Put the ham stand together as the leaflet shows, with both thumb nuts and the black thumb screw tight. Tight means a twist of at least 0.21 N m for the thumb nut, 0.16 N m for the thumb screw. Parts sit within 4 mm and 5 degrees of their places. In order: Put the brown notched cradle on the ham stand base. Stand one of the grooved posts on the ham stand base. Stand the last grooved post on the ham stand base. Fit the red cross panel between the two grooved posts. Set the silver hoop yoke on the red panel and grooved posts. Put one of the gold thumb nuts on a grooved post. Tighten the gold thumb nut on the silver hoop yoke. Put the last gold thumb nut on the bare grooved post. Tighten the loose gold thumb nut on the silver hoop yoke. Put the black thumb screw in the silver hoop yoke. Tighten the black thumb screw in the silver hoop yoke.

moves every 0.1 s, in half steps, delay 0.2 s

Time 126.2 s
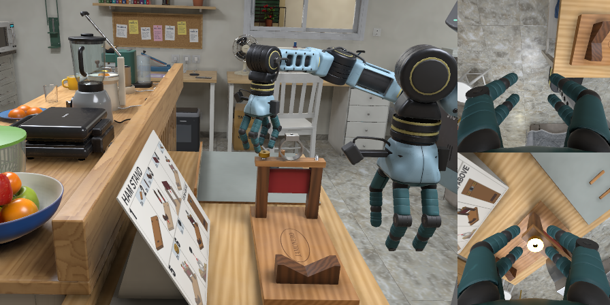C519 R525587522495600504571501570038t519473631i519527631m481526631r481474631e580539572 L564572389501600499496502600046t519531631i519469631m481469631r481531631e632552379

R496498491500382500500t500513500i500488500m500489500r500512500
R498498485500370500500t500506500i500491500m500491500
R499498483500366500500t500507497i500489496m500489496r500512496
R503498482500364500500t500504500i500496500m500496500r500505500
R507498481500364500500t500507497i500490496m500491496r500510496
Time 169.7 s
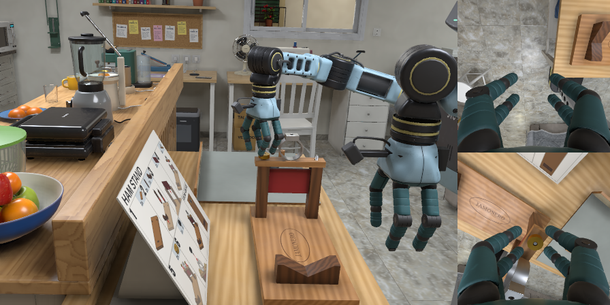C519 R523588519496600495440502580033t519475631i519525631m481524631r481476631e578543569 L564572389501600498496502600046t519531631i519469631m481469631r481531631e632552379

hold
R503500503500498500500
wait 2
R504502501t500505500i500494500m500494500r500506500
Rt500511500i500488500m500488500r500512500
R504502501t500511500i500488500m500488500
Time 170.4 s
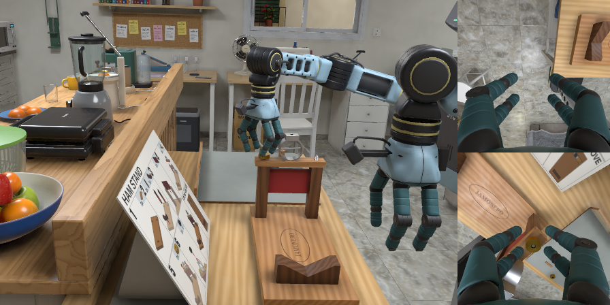C519 R522588519497600495429501570033t519475631i519525631m481524631r481476631e578544568 L564572389501600499496502600046t519531631i519469631m481469631r481531631e632552379

Rt500502500i500495499m500495499r500504499
R503502503t500510496i500484493m500484493r500516493
R503504503t500503499i500495498m500495498r500505498
R503506503t500511496i500484494m500484493r500516494
R503508503t500515493i500479488m500478488r500521488
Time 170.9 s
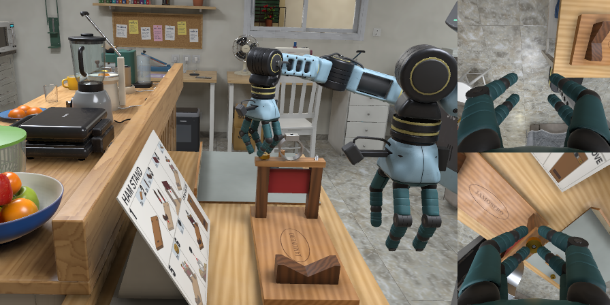C519 R522589519497600495429501571010t519485630i519512630m481512630r481487630e578544568 L564572389501600499496502600046t519531631i519469631m481469631r481531631e632552379

R503510503t500499501i500501501m500500501r500500501
R503512503t500505498i500493497m500490496r500510496
R503514503t500498501i500503502m500501501r500499501
R502516501t500504499i500493498m500492497r500508497
R501518502t500507497i500489495m500487494r500513494
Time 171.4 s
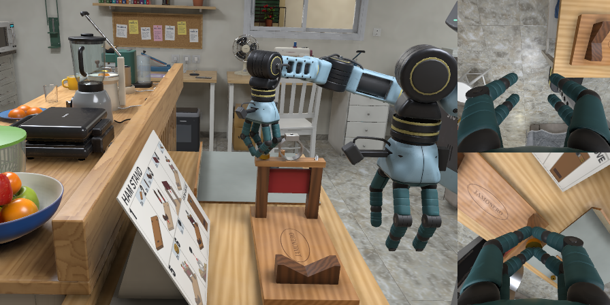C519 R522590519497600495429501571000t519491629i519504627m481506628r481493628e578545569 L564572389501600499496502600046t519531631i519469631m481469631r481531631e632552379

Rt500507497i500490495m500489495r500511495
Rt500497502i500508503m500506503r500495503
hold
hold
R501510502t500497501i500506502m500508503r500492503
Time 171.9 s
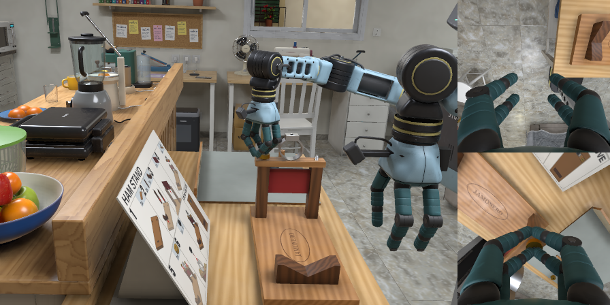C519 R522590519497600495429501571000t519491629i519504628m481506628r481494628e578545568 L564572389501600499496501600046t519531631i519469631m481469631r481531631e632552379

R499504502t500497500i500504501
R499500502
R499496502t500499500
Rm500507503r500492503
R502498501500500500500m500508504r500492504
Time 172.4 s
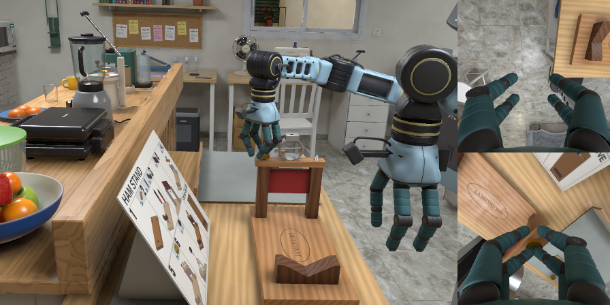C519 R522590519497600495429501571010t519487631i519513631m481507628r481493628e578545568 L564572389501600499496502600046t519531631i519469631m481469631r481531631e631552379

R504500501m500507503r500492503
R504504501m500507503r500493503
R501510502
R501514502m500506502r500494502
R501518502m500507502
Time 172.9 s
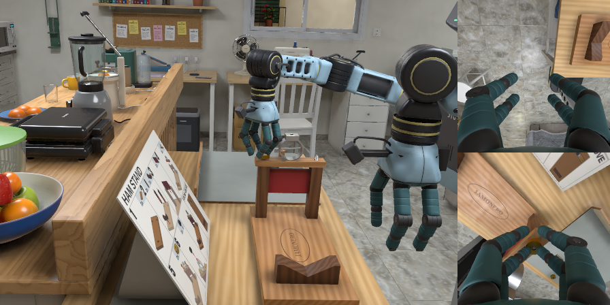C519 R522590519497600495429501571011t519486631i519513631m481512631r481488631e578545568 L564572389501600499496502600046t519531631i519469631m481469631r481531631e632552379

R501522502r500493502
R501522502r500493503
Rm500507503r500492503
hold
Rr500491504
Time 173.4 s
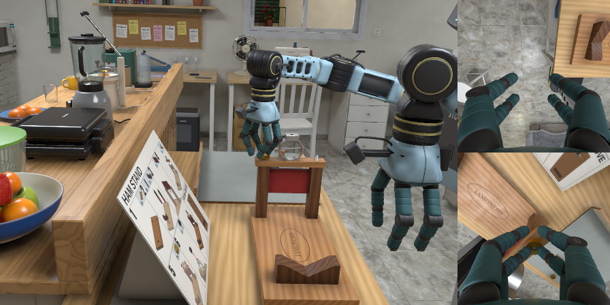C519 R522590519497600496429501571011t519486631i519513631m481513630r481488630e578545567 L564572389501600499496501600046t519531631i519469631m481469631r481531631e631552379

hold
Rr500490504
R501522504498502501500m500507504
R499522504498514501500
R498522506498526501500m500508504r500489504
R496522507498536499500
R496522507498540499500r500489504
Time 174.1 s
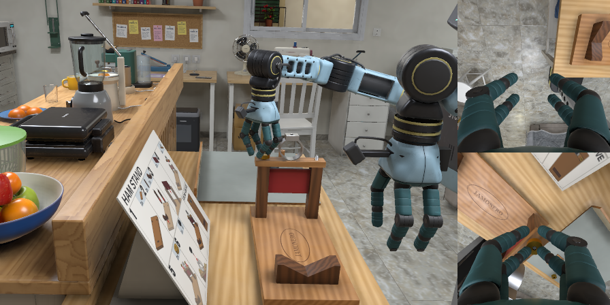C519 R522590519496600496431501573011t519486631i519513631m481513631r481488630e578545567 L564572389501600499496501600046t519531631i519469631m481469631r481531631e631552379

R497522510498544499500r500488504
R497522510498542499500m500509504
R500520508498532499500r500502499
Rr500508498
Rm500510505r500508497
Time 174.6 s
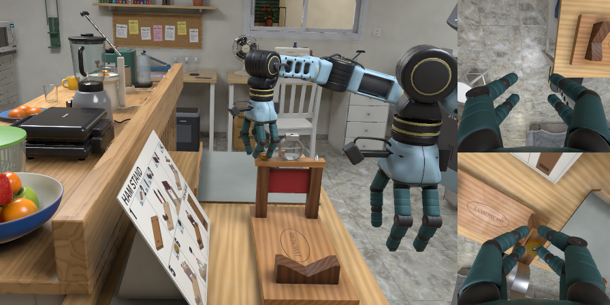C519 R522590520496600497453501588011t519486631i519513631m481512630r481477634e578545567 L564572389501600499496501600046t519531631i519469631m481469631r481531631e631552379

hold
Rm500511505r500504499
hold
Rr500501500
R503522503m500511505
R503524503
R505526504
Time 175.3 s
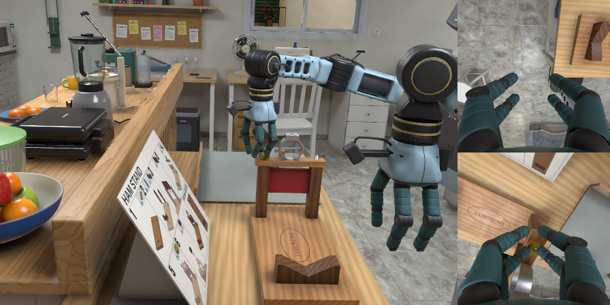C519 R522590520495600497457500590011t519486631i519514631m481513630r481486631e578545567 L564572389501600499496501600046t519531631i519469631m481469631r481531631e631552379

R505528504498504499500
R505528505498514499500m500511505r500500499
R504528507498528499500
R504528509496538499500
R503528511496542499500m500511506
R504528509496532499500r500500501
Rm500512506
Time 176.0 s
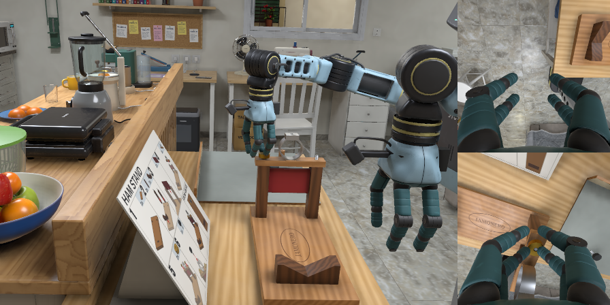C519 R522590520495600499470500595011t519486631i519514631m481513630r481486630e578544567 L564572389501600499496501600046t519531631i519469631m481469631r481531631e631552379

Rm500515506
hold
Rm500517507
Rm500518507
Rt500498500i500502500m500521506r500498500
Rm500522506
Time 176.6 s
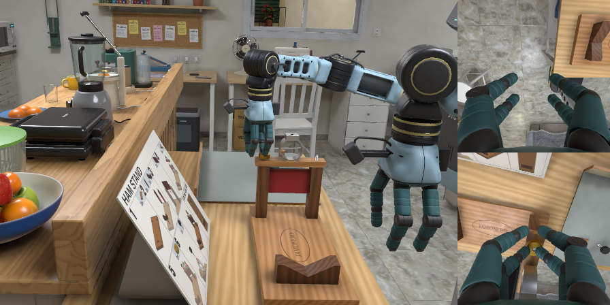C519 R522590521495600499480500598011t519486631i519514631m481510630r481486631e578545568 L564572389501600499496501600046t519531631i519469631m481469631r481531631e632552379

Rm500523506
Rm500522506
R505530504498502501500
R505530505498506501500m500521505
R505532505498510501500m500521505
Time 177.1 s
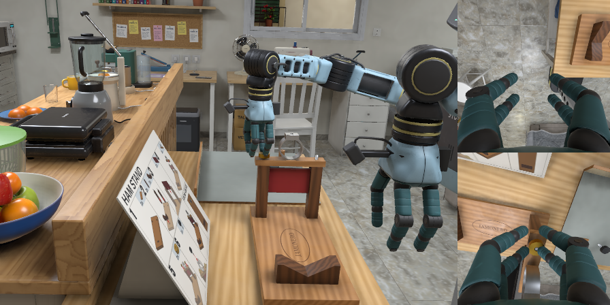C519 R522590521495600499480500598014t519485631i519515631m481514631r481485631e578544568 L564572389501600499496501600046t519531631i519469631m481469631r481531631e632552379

R504534507496520499500m500521505
R506534510496528499500e500508515
R506532510496536499500m500521506
R505532512496538501500
R507532510496540501500m500523507
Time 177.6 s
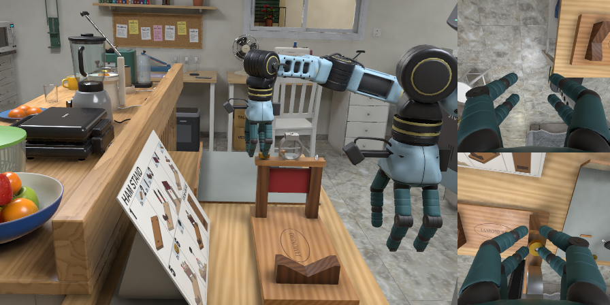C519 R522590521494600500490500600015t519484631i519515631m481514630r481485631e578544568 L564572389501600499496501600046t519531631i519469631m481469631r481531631e631552379

R507532510498538501500
R508532509498528501500
hold
hold
Rm500528508
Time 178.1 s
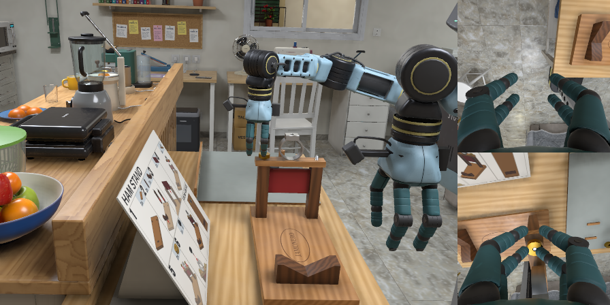C519 R523590522494600500513501599015t519484631i519515631m481510629r481484631e578543569 L564572389501600499496501600046t519531631i519469631m481469631r481531631e631552379

hold
Rm500530507r500502499
R506530502t500505500i500494500m500512507r500506500
R506522502m500503504
R506512502t500505500m500501503
R504504499t500505500i500494500m500500502r500507499
R504496499t500505500i500494500m500499502r500508499
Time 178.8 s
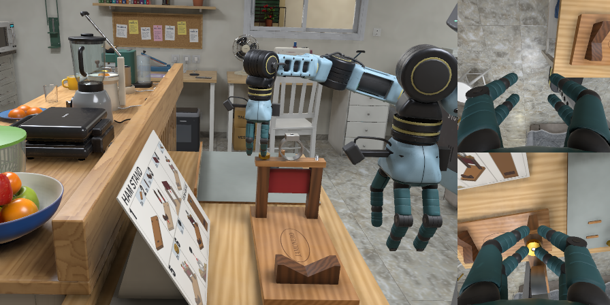C519 R523590522494600500515501599008t519488631i519512631m481508629r481484632e578544570 L564572389501600499496501600046t519531631i519469631m481469631r481531631e631552379

R504492499t500505500r500508499
R506490500500496500500t500504500m500497501r500505499
R512492501500472500500t500502499i500498499m500498500
R520494502500442500500t500508497i500487495m500491496r500512495
R527498501500418500500t500516492i500475486m500480488r500523488
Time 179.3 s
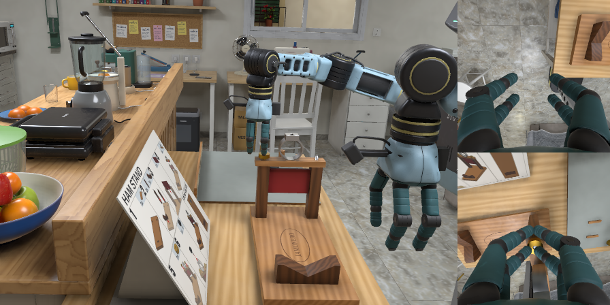C519 R523589522494600500515501599000t519493632i519507632m481507631r481490632e579543570 L563572389501600499496502600046t519531631i519469631m481469631r481531631e631552379

R529502500500412500500t500523486i500465475m500469478r500533478
R523504500500432500500t500524484i500464472m500468476r500533476
R514506502
R508504502t500523485
hold
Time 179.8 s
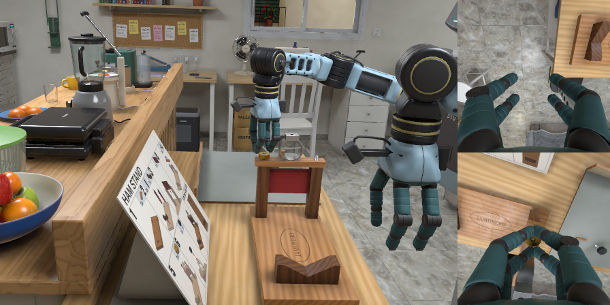C519 R526589522495600497469501595000t519496630i519505632m481504630r481495630e579543573 L564572389501600499496501600046t519531631i519469631m481469631r481531631e631552379

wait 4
R502500501
hold
hold
hold
R503506503
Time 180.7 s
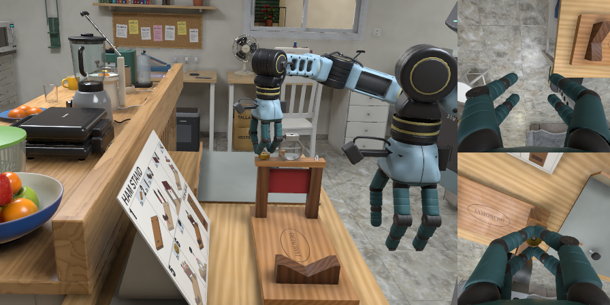C519 R527589522495600497463501593000t519496630i519505632m481504630r481495630e579543574 L564572389501600499496502600046t519531631i519469631m481469631r481531631e631552379

R505510505
R503514505
R503514503
R503514503500504500500
R503516503500508500500
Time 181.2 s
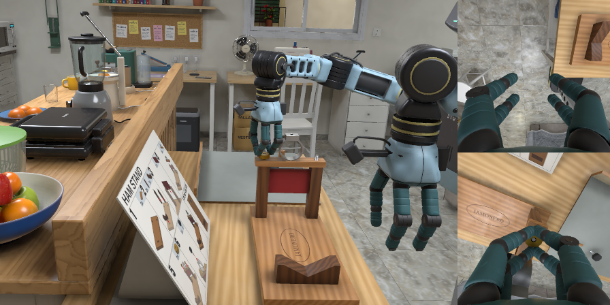C519 R527591522495600497463501593000t519497630i519504631m481504630r481495630e579544574 L564572389501600499496502600046t519531631i519469631m481469631r481531631e631552379

R503518503500516500500t500520487i500466473m500471478
R501522502498524499500
R501522502499532498500
R501524502501540498500
R501522502501544498500i500466474
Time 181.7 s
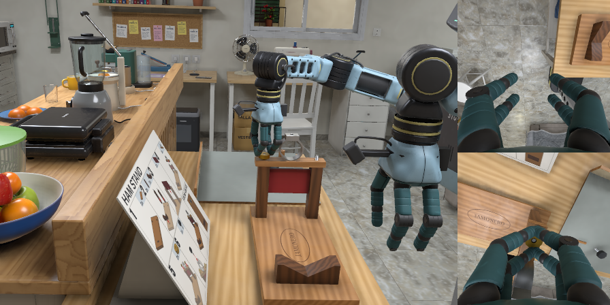C519 R527591522494600497471501596000t519498629i519504631m481503629r481497629e579544574 L564572389501600499496501600046t519531631i519469631m481469631r481531631e631552379

R501522502501546498500r500529478
R501522502501546498500m500469477
R501522502501544498500r500528479
R501520502501532498500
hold
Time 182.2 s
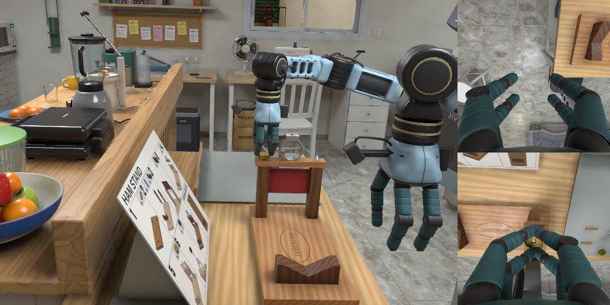C519 R528591522494600498499501600000t520498629i519503631m481505629r481498628e579544574 L564572389501600499496502600046t519531631i519469631m481469631r481531631e631552379

R502520501500510500500
hold
hold
hold
R501522502501506498500
